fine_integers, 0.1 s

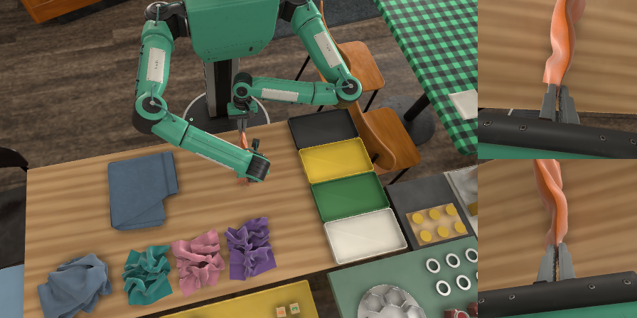R 599 -50 141, -34 2 -94, 11 99 -2, 5. L 415 -29 140, 33 -6 -94, -11 -99 2, 6. Base. Camera 1034 -239 1293, -39 13 -91, 25 97 3
59925,-5032,14054,-1638,-27853,10,515,41509,-2947,14022,30525,-1643,5224,563,0,0,0

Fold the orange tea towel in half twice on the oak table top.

58309,-5943,14257,-3626,-27554,18,505,40731,-1439,14150,29910,-3645,4912,464,-13,6,0
